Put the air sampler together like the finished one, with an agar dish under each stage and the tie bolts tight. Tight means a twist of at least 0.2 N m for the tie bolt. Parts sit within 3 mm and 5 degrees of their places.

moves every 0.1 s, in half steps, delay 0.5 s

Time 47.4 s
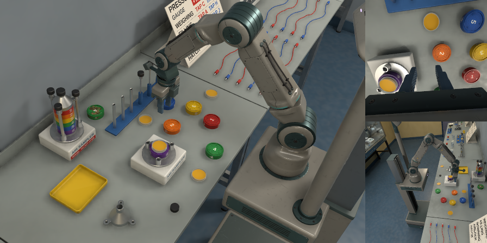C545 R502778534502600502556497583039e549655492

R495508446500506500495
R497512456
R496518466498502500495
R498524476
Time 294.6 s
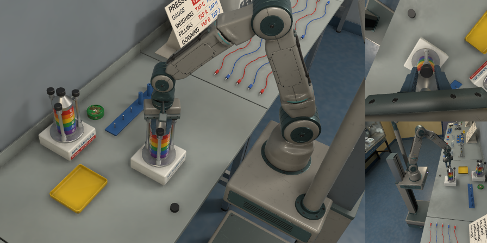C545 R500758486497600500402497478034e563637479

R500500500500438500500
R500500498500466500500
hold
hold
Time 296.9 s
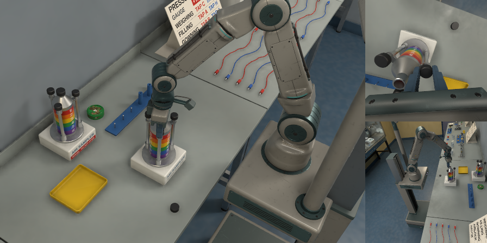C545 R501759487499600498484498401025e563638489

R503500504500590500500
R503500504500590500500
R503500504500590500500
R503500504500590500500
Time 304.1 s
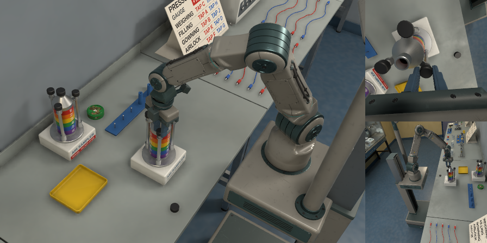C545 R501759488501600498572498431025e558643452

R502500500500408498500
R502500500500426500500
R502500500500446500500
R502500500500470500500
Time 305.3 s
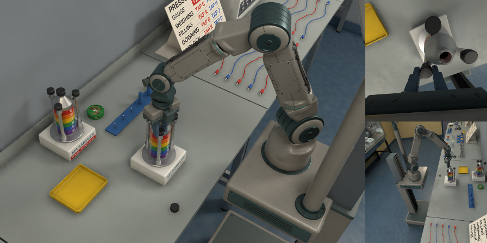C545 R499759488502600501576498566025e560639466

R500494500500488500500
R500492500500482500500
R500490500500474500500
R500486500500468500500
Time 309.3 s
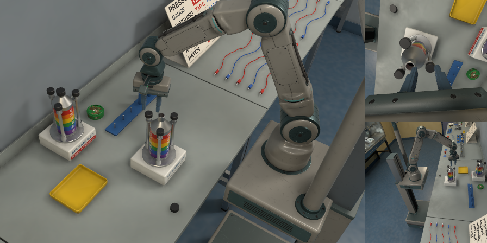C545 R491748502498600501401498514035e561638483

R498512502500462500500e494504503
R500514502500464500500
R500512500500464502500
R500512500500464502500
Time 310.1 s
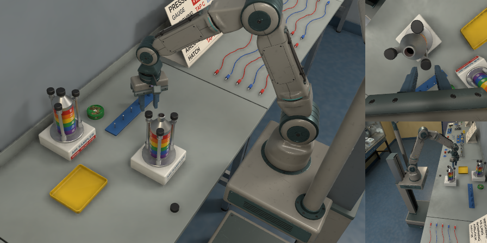C545 R490750505498600500409498460035e559640487

R500514500500464500500
R500512500500466500500
R502510500500468500500
R502510500500472500500
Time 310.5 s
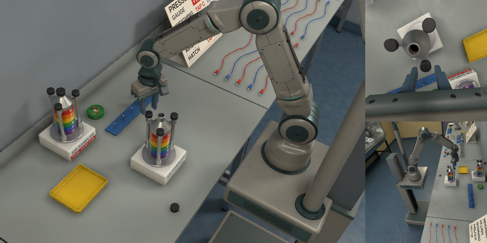C545 R490753505497600499423497436035e558641489

R500508500500476500500
R498506502500482500500
R500504500500486500500
hold
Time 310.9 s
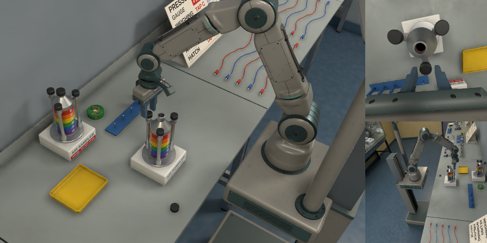C545 R490756506498600499443498418035e557642492

hold
hold
R500502502500500500495
R500504502
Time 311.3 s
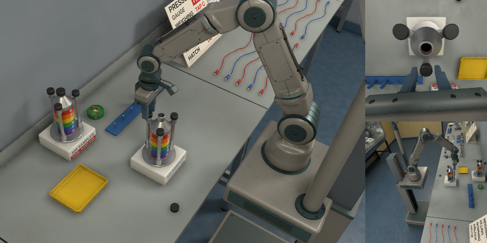C545 R490758506498600498457498410035e557642493

R500504502
R500504500e500502510
R500502500500500500491
hold
hold
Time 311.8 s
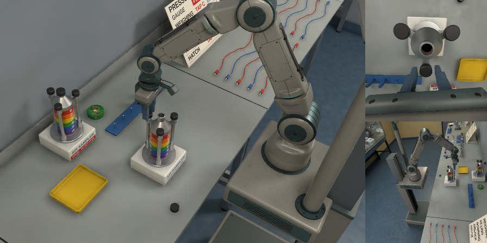C545 R491758506498600498459498409034e557643494

hold
hold
hold
R500500500500504500500
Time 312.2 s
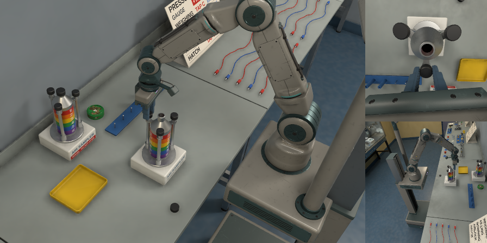C545 R491759506498600498459498409025e556643495

R500500500500520500500
R500500500500542500500
R500500500500568500500
R500500500500590500500
R500500500500598500500
R500500500500600500500
R500500500500600500500
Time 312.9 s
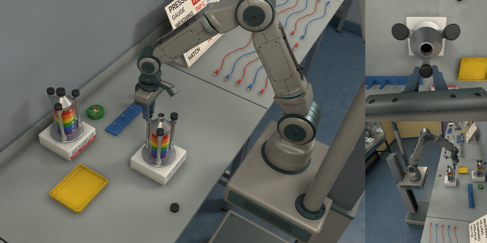C545 R490759506498600498453498412025e556643495

R500500500500600500500
R500500500500600500500e491500469
R500500500500602500500
R500500500500602500500
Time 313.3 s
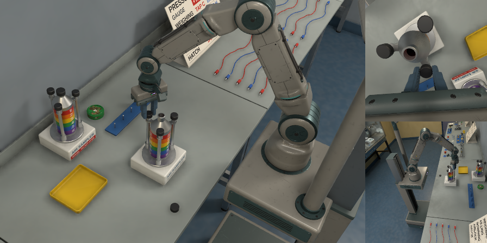C545 R490759505498600499412498453025e555643491

R500500500500600500500
R500500500500600500500
R500500500500600500500
R498500500500600500500
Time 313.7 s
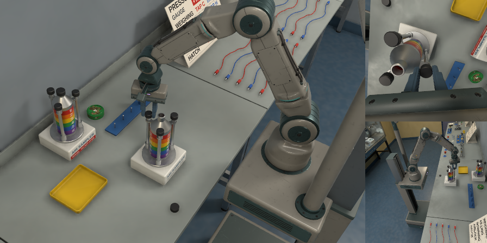C545 R489759505498600501403498525025e554643485

R498500500500600500500e489508467
R498500500500600500500
R498500500500600500500
R498500500500600500500
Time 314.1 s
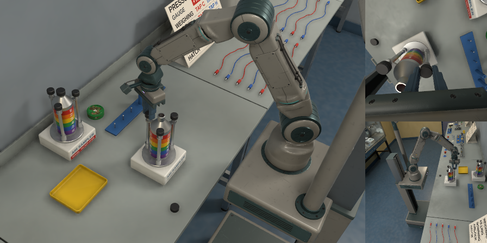C545 R488759506499600502446498584025e552643480

R498500502500600500500
R498500502500600500500
R498500502500600500500
R498500502500600500500e486514462
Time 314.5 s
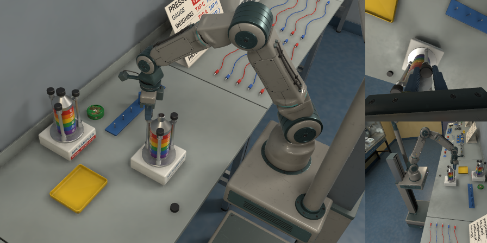C545 R488759507501600502517498599025e550644474

R498500502500602500500
R498500502502602500500
R498500502502600500500
R500500502500600500500
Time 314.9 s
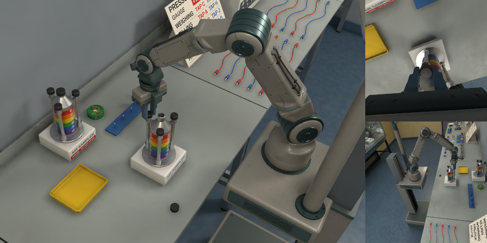C545 R489759507502600501579498561025e549646469

R500500502500600500500
R500500502500600500500e483526460
R500500502500600500500
R500500502502600500500
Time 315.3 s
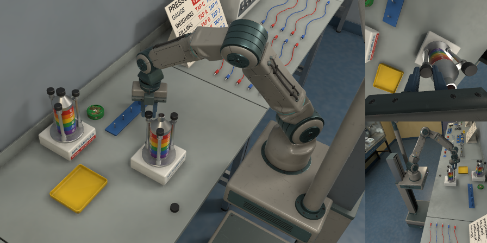C545 R489759508502600499600498491025e546649461

R500500502502598500500
R500500502500580500500
R500500500500558500500
R500500500500532500500
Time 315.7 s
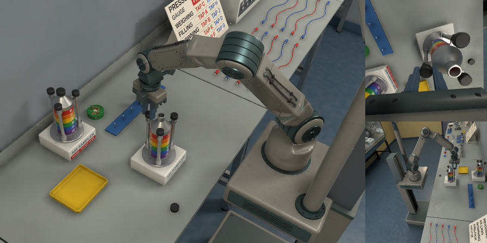C545 R490759507501600497568497427025e543653454

hold
hold
R500498500500500500515
R500496500500500500509
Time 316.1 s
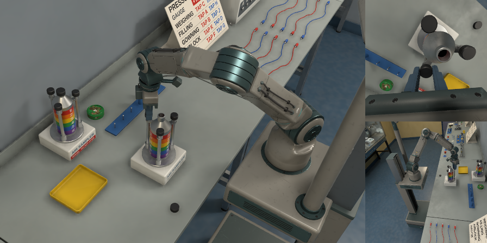C545 R491759506499600497506497400025e540658447

hold
R502498500500496500500
R500500502500476500500
R500500502500454500500
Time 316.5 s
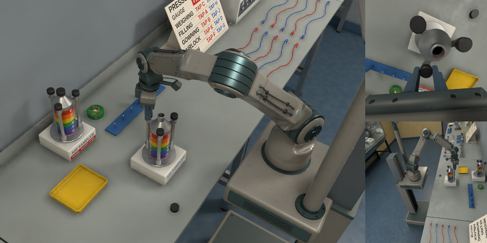C545 R491759506499600497492497400025e539659446

R500500502500426500500e509484521
R500500500500404500500
R500500500500396500500
R500500500500394500500
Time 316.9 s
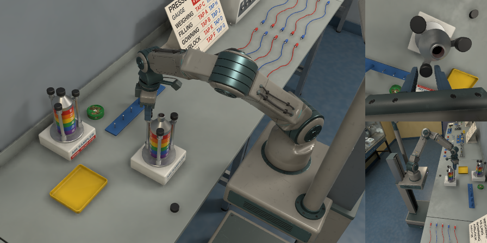C545 R491758506499600497493497400034e540659446

R502500500500392500500
R500498500500392500500
R500498500500394500500
R500500500500394500500e511484531
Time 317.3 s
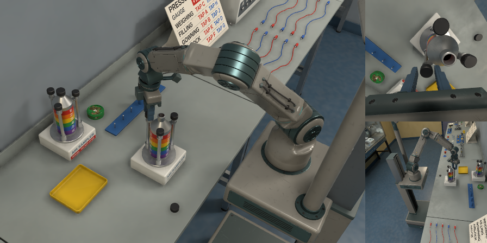C545 R490759507500600497542497409034e542655450

R500500500500394500500
R500500500500392500500
R500500502500392500500
R502500502500394500500
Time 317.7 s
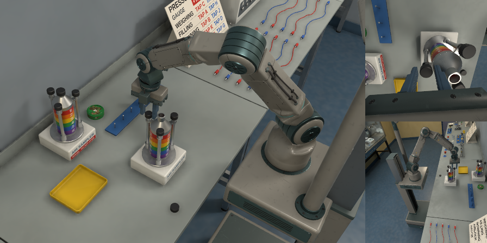C545 R490759508502600498594497466034e545650459

R500500500500394500500
R500498500500394500500e508492525
R500498500500394500500
R500500498500392500500
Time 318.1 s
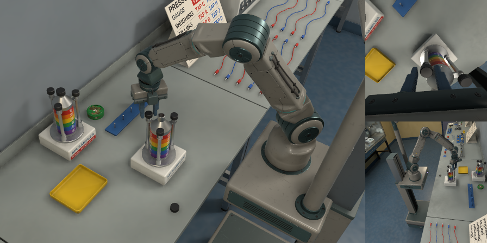C545 R489759508503600501590497543034e548647466

R500500500500392500500
R500500502500394500500
R502500502500394500500
R502500500500392500500
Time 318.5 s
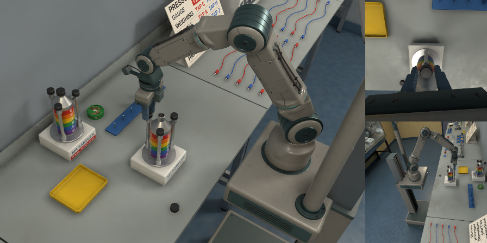C545 R488758507502600502533497594034e550644473

R500500500500392500500e508498521
R500500500500394500500
R500500500500394500500
R500498500500394500500
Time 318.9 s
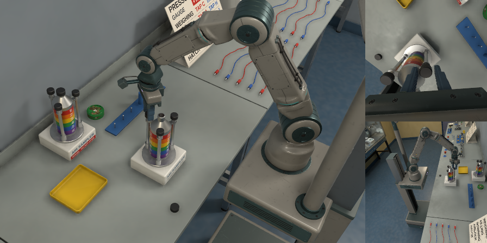C545 R488758506499600503456497590034e552643479

R500498502500392500500
R500500500500392500500
R500500500500394500500e506502521
R500500500500398500500
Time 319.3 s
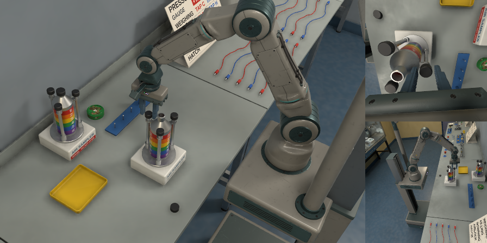C545 R489759505498600502405497532034e554643485

R500500500500414500500
R500500500500438500496
R500502500500468500500
R500502500500488500500
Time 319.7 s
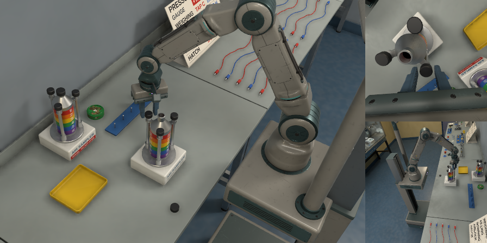C545 R490758505497600500411497455034e556642491

R500502500
R500502500
R500502500500502500491
hold
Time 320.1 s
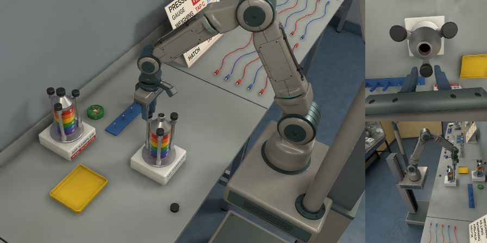C545 R490758506498600498454498411030e557643495

hold
hold
hold
hold
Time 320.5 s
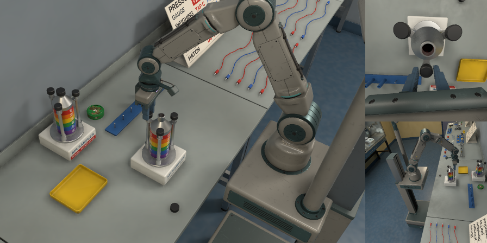C545 R490759506498600498459498409030e557643495

R502500500500520500500
R502500500500544500500
R502500500500570500500
R502500500500590500500
R500500500500600500500
R500500500500600500500e491500469
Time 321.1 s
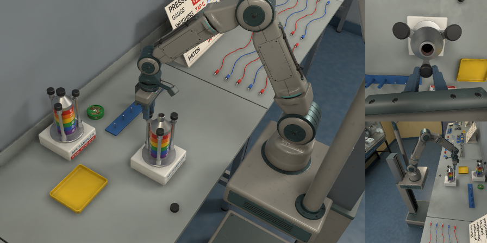C545 R490759506498600498458498409025e557643495

R500500500500600500500
R500500500500600500500
R500500500500600500500
R500500500500600500500
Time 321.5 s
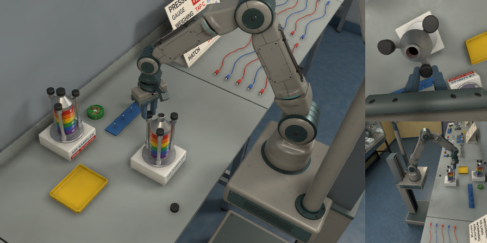C545 R490759505497600499416497445025e556643492

R500500500500602500500
R500500500500602500500
R498500500500600500500e489504469
R498500500500600500500
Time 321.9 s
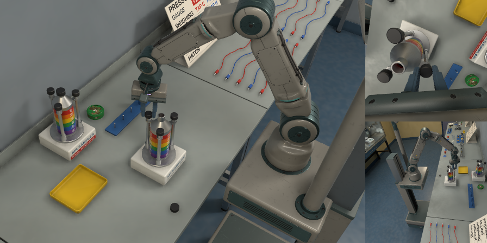C545 R489759505498600501401497516025e554643487

R498500500500600500500
R498500500500600500500
R498500500500600500500
R498500500500600500500
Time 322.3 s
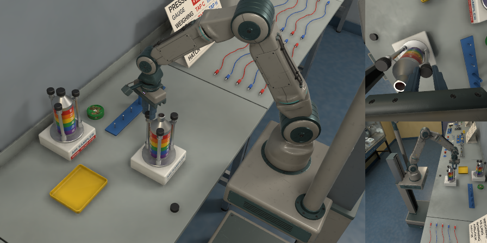C545 R488759506499600502439497579025e553643482

R498500500500600500500e488508465
R498500500500600500500
R498500502500600500500
R498500502500600500500
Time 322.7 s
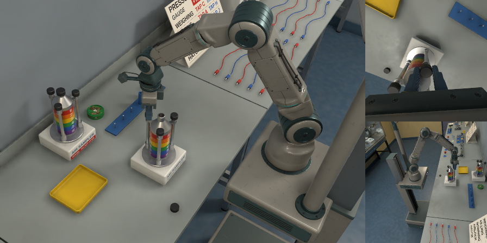C545 R488759506501600502508498600025e551644476

R498500502502600500500
R498500502502602500500
R498500502500602500500e486518462
R500500502500600500500
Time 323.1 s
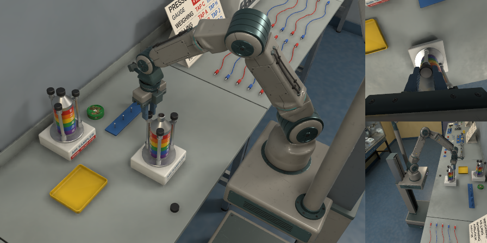C545 R489759507503600501573498568025e549646469

R500500502502600500500
R500500502502600500500
R500500502500600500500
R500500502500600500500
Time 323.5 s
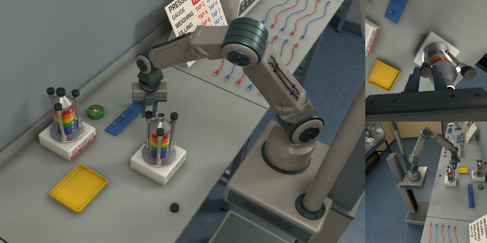C545 R489759508503600499600497501025e546648463

R500500502500600500500e481530459
R500500502502598500500
R500500502502580500500
R500500502500558500500
